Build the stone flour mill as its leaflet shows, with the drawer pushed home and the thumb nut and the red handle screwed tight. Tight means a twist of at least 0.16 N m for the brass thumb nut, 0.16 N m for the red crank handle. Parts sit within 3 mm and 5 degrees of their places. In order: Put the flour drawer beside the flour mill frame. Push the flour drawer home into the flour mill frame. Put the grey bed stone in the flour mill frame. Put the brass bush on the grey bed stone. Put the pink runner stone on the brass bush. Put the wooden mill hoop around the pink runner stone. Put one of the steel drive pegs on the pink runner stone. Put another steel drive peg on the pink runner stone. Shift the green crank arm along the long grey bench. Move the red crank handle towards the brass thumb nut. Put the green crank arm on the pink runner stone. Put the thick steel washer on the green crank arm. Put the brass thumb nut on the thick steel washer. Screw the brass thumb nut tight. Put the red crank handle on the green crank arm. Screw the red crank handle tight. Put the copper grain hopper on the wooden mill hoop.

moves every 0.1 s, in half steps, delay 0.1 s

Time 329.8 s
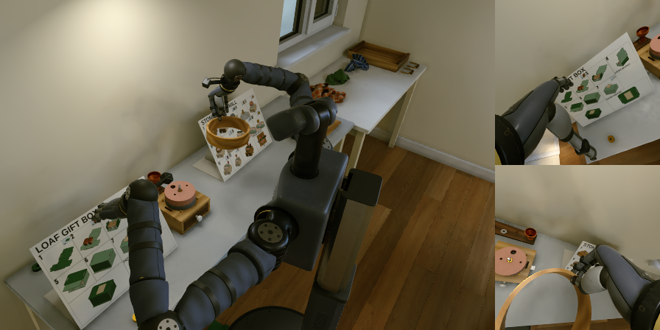C538 R483690567511598486440518578000t515538624i521553626m504552624r488547621l472550609e554666597 L431705435500600500585500447096t515528614i521379614m504378615r487378612l471382591e476683348

B501500510
L503498505 B500500513
B500500527
L499500498 B500500545
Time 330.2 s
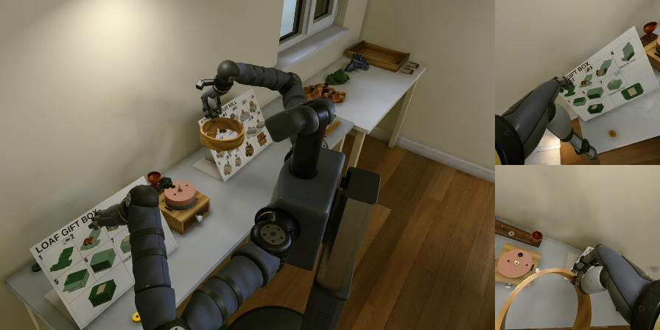C538 R478690565511598486437518575000t515538624i521553626m504552625r488547621l472550609e548667597 L432705430500600500587500451096t515528614i521379614m504378615r487378612l471382591e481683345

R498498493 L499502491 B500500558
B500500565
R499498496 B500500565
B499500558
